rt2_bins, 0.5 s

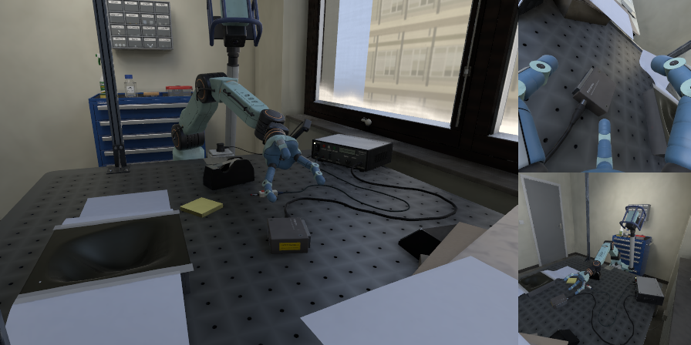R 843 129 111, 95 -13 -30, -8 -98 17, 115, tips 0 -66 147, 56 33 147, -56 32 147. Camera 1463 -157 338, -90 30 -30, 32 95 0

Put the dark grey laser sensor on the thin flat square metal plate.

0 149 111 123 75 140 123 49 128 128 128 128 128 128 128 128 128
